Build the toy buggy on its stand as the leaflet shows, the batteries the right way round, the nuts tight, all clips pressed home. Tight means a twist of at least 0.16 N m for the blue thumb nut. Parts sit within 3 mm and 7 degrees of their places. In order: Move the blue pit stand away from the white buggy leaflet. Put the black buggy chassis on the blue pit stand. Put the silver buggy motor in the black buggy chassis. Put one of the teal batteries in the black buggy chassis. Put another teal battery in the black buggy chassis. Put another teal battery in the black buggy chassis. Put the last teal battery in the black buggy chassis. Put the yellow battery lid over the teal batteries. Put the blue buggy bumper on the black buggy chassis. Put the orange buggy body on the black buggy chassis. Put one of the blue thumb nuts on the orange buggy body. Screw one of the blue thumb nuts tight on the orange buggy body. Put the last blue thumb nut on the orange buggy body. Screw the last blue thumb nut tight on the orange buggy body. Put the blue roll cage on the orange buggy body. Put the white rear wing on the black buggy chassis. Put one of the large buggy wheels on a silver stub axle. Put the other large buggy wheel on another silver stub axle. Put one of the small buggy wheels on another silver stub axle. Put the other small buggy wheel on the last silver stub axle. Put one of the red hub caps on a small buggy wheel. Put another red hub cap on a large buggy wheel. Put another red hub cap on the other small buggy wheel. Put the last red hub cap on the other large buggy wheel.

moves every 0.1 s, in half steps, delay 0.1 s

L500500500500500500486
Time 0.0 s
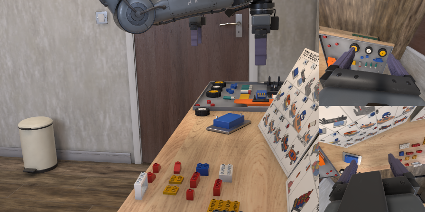C514 R568549541501600499474500403094e482511518 L540558732500600498527502596094e491515658

R492500485500504500500 L507494490500502500500
R483500460500510500500 L516484471500504500500
R474500429500520500500 L532488442500510500500
R464500404500526500500 L550502415500520500500
R458502390500530500500 L556514396500530500500
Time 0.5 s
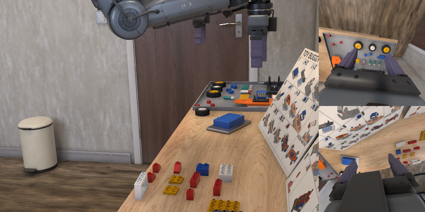C514 R563549530501600499463500407094e478514514 L545556723500600499533501595080e491517655

R454504385500532500500 L552520392500536500500
R451504386499530501500 L546524392499542501500
R450504387499530501500 L540526393497548500500
R451504388500532500500 L537528390499552499500
R447504390500530500500 L533530386500556500500
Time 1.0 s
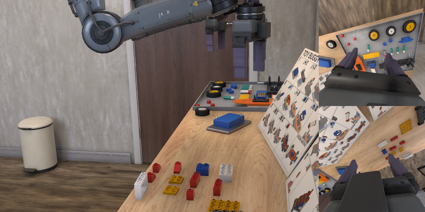C514 R549550495501600499435500424094e462521501 L559563689499600499571502571080e488522638

R443506394499530501500 L527530383500558500500
R441508399499530501500 L522532383499558499500
R439510402500530500500 L515534385499560499500
R436512402500528500500 L512534385500560500500
R433512402499528501500 L507536384500560500500
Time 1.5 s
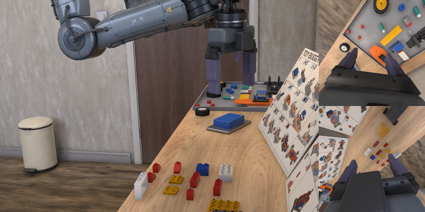C514 R534552469501600499417500444094e453523496 L564571661499600499597501526080e483524628

R432512403499530501500 L500540385497558500500
R427514402499530501500 L495544386497556500500
R426516403500528500500 L489548386500554500500
R425516405500528500500 L486546386500550500500
R425514405499528501500 L482544390499546499500
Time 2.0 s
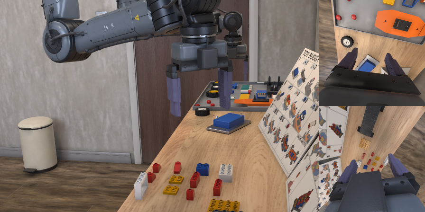C514 R514555442500600499405500469094e445524493 L564583629498600501596502471080e476525624

R428514413497526500500 L475542392499542499500
R435514426497522500500 L465544396499538501500
R450512445499518501500 L466540408499532501500
R471508464500512500500 L472536419499524499500
R485504484500506500500 L481528438499516499500
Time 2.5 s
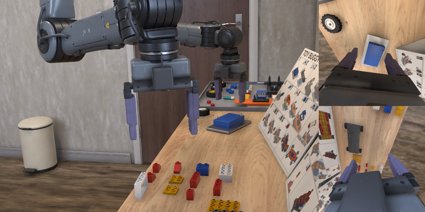C514 R498559421500600499401500490094e442523489 L556595600498600501579502438080e473525627

R496504496 L486520462500510500500
L494510483
R500500500 L500502494
hold
L500500500
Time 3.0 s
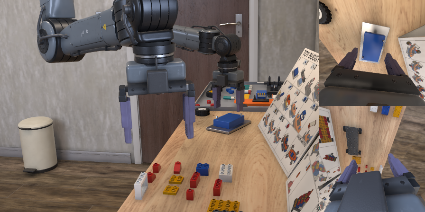C514 R496560420500600499400500492094e442523489 L553599593499600501575502433080e474525628

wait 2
L500502500
L503516503
L506532505499502501500e507500498
L504538504
L500538500
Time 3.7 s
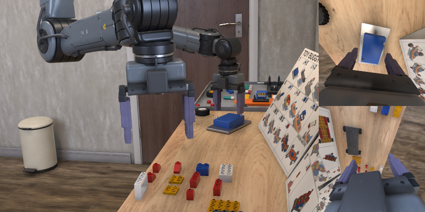C514 R496560420500600499400500492094e442523489 L554603594498600500574502433080e476525628

L499532501
L497524500
L500514500
L500504500
hold
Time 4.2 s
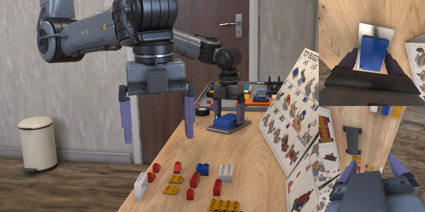C514 R496560420500600499400500492094e442523489 L554610594498600500574502433080e478525629

hold
hold
hold
L500500500500500500472
hold
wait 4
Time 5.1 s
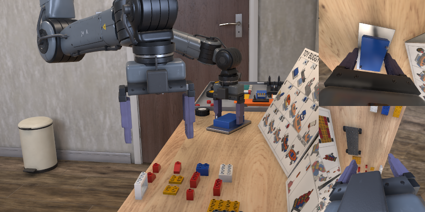C514 R496560420500600499400500492094e442523489 L554610594498600500574502433069e478525629

hold
hold
L497490497500502500500
L494470492500508500500
L491460475500526500500
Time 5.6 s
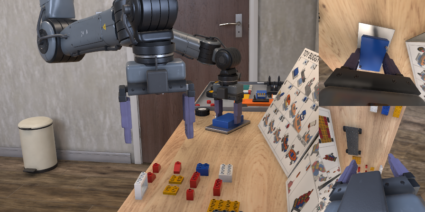C514 R496560420500600499400500492094e442523489 L552608593498600500572502431064e477525629

L486468457499548499500
L478476447499564499500
L476488447501570499500
L479504450501570499500
L479518450500566500500
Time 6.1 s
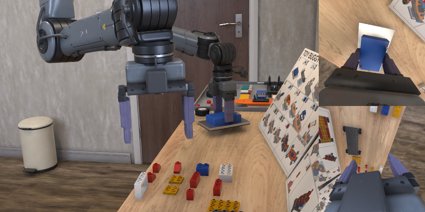C514 R496560420500600499400500492094e442523489 L547605579499600502521502402064e480524630

L480524460499550501500e527496498
L488522475499530501500e517496497
L495514490500512500500e508498500
L500502497499504499500e501500501
Le499500501
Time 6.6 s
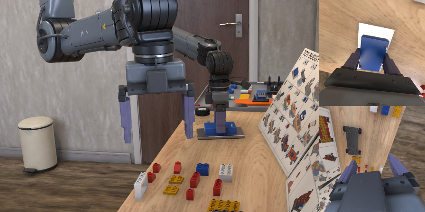C514 R496560420500600499400500491094e442523489 L544610573499600502495502400064e485523630

hold
hold
hold
L500494500500500500500
hold
hold
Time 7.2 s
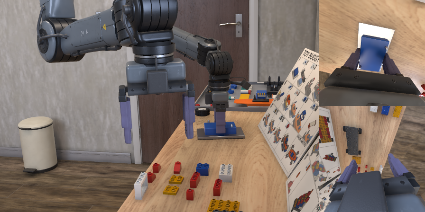C514 R496560420500600499400500492094e442523489 L544610573499600502494502400064e485523630

hold
L503500500500500500514
L503500500500500500510
hold
hold
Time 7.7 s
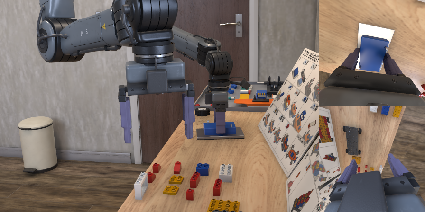C514 R496560420500600499400500492094e442523489 L544610573500600501494501400077e485523630

hold
L502484504500498500500
L506462508
L512452531500496500500
L522454562500494500500
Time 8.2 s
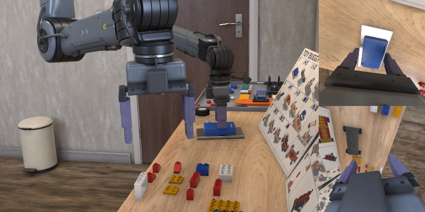C514 R496559420500600499400500492094e442523489 L546603576500600501496501400074e482524630

L530466591500486500500
L535480609500476500500
L531486619501470501500
L525486625501466501500e474502498
L523486625500460500500e476502494
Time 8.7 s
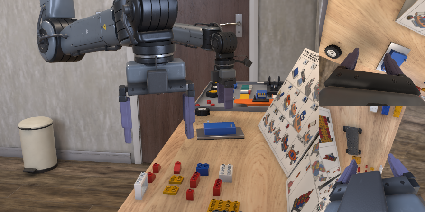C514 R496560420500600499400500492094e442523489 L554597603499600501516501401074e476524632

L520488625500456500500
L517488628503452500500
L514490628503450500500
L504492627500448500500
L493492628500446500500
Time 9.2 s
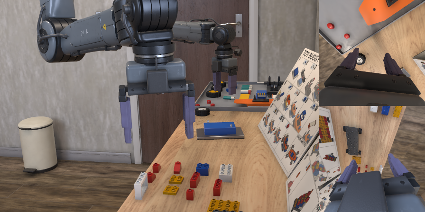C514 R496560420500600499400500492094e442523489 L557594639499600500557501418074e473525631

L487494628503444500500
L484498628503444500500
L480500627501446499500
L476500622500446500500
L469504621501448501500
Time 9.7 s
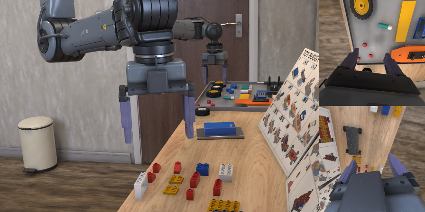C514 R496560420500600499400500492094e442523489 L552593674499600500591501459074e476524635

L463508621503450500500e507492537
L457512622503452500500
L453512618500456500500
L447512615500462500500
L444512609503464500500
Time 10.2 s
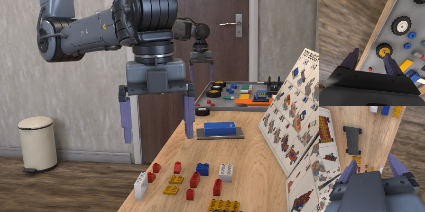C514 R496560420500600499400500492094e442523489 L539596711499600498600501507074e480521649

L444512601503470500500
L449512589501478501500
L464508568501484501500
L476504543501490499500
L485502522
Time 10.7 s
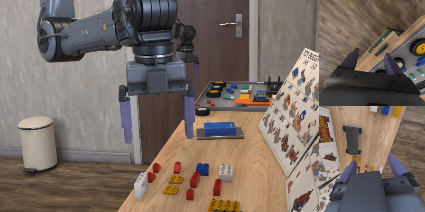C514 R496560420500600499400500492094e442523489 L527599731499600499596501527074e480516662

hold
L500500503501500501500
hold
hold
L500500497 B500503495
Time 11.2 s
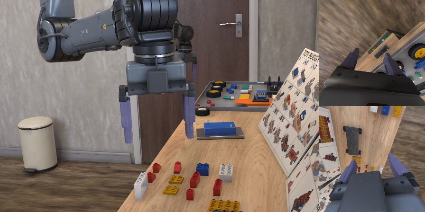C514 R496560420500600499400500492094e442523489 L526599733499600500596501528074e480515664

B499511484
B499522471
B499532458
R503502506 B499539447
B499545439
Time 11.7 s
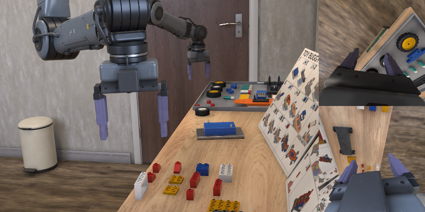C514 R480560428500600499400500504094e435523503 L550599734499600500599501515074e495515671

B499550432
B500552429
B500552428
B500550432
B500547437
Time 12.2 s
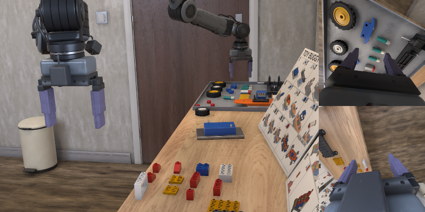C514 R450560450499600499405500531094e427523534 L600599726499600500599501488074e530515680

B499541444
B499533454
B499524466
B500514480
B500505492
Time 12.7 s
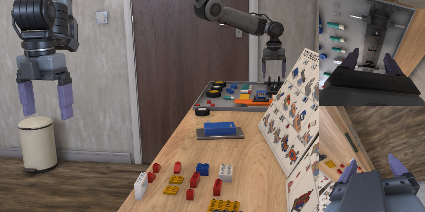C514 R437560466499600499411500545094e427523552 L627599716499600500596501473074e550515681

hold
hold
hold
hold
hold
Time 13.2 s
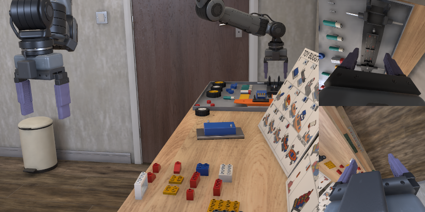C514 R436560466499600499411500546094e426523553 L628599715499600500596501472074e551515681

hold
L500520500500500500484
L500538500
L497528500
L497506500
L499486501
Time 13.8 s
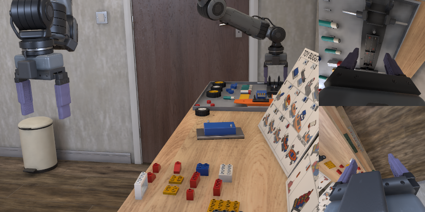C514 R436560466499600499411500546094e427523553 L627604715499600500596501472071e553514683

L497476503
L497484500499498501500
L499496499
hold
hold
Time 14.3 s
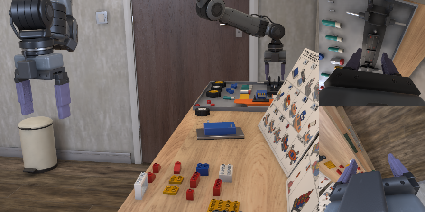C514 R436559466499600499411500546094e427523553 L627601716498600500596502473058e552515682

hold
L497518497
L496536496
L496540499
L499534501
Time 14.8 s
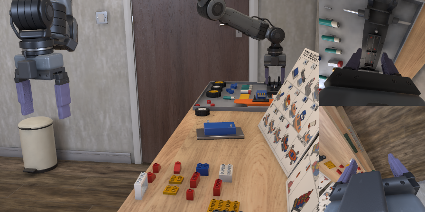C514 R436559466499600499411500546094e427523553 L626607715498600500596502473058e553513683

L501530501
L501526499
L500514500
hold
hold
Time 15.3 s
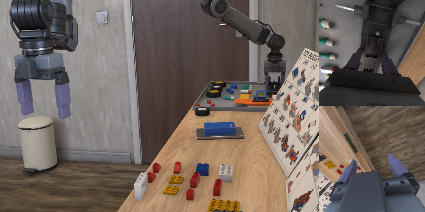C514 R436559466499600499411500546094e427523553 L626613715498600500596502473058e557511684

hold
hold
L500500500500500500470
hold
hold
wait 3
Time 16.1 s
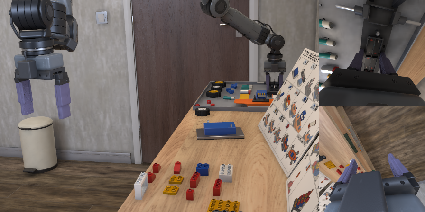C514 R436560466499600499411500546094e427523553 L626613715498600500596502473039e556512684

hold
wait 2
Le503492514
Le508484527
L500500500e511482527
Le512480525
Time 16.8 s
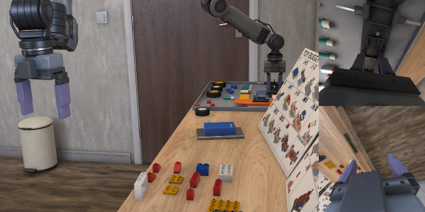C514 R436560466499600499411500546094e427523553 L626613715498600500596502473039e558509688

L499486499e499488521
L497462494e476504514
L490446482e455520501
L478438465
L466446449
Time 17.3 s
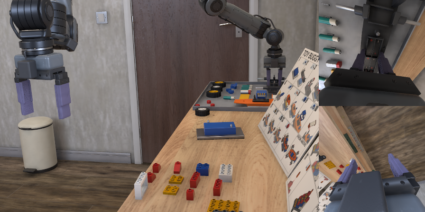C514 R436560466499600499411500546094e427523553 L625603712499600500596501473039e549512690

L454466438
L450484428
L448492424e442534442
L448492424e443528438
L448492424e444522442
